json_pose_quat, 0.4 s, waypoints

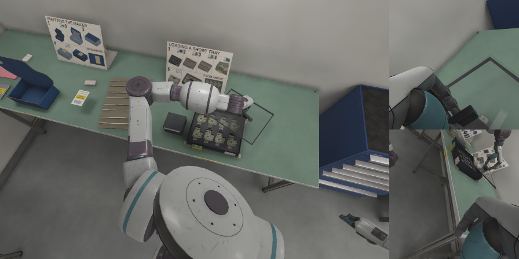R 372 -651 118, 21 -8 -98, 36 93 0, 43, tips 22 14 154, 21 101 155, 8 55 93. L 714 14 140, 1 -1 -100, -97 24 -2, 12, tips 22 -40 153, 30 -72 155, 6 -73 154. Base. Camera 110 24 1112, 36 19 -91, 43 -90 -1
{"right": {"position": [0.372, -0.651, 0.118], "rotation": [0.109, 0.182, 0.977, -0.018], "gripper": 0.043, "thumb": [0.022, 0.014, 0.154], "index": [0.021, 0.101, 0.155], "middle": [0.008, 0.055, 0.093]}, "left": {"position": [0.714, 0.014, 0.140], "rotation": [0.004, -0.617, 0.787, -0.007], "gripper": 0.012, "thumb": [0.022, -0.040, 0.153], "index": [0.030, -0.072, 0.155], "middle": [0.006, -0.073, 0.154]}, "base": [0.000, 0.000, 0.000]}

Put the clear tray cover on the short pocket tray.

{"right": {"rotation": [0.109, 0.182, 0.977, -0.019], "gripper": 0.044, "index": [0.021, 0.102, 0.155]}, "left": {"position": [0.618, 0.094, 0.140], "rotation": [0.003, -0.744, 0.668, 0.001], "gripper": 0.000, "thumb": [0.025, -0.063, 0.145], "index": [0.029, -0.057, 0.149], "middle": [0.007, -0.066, 0.151]}}
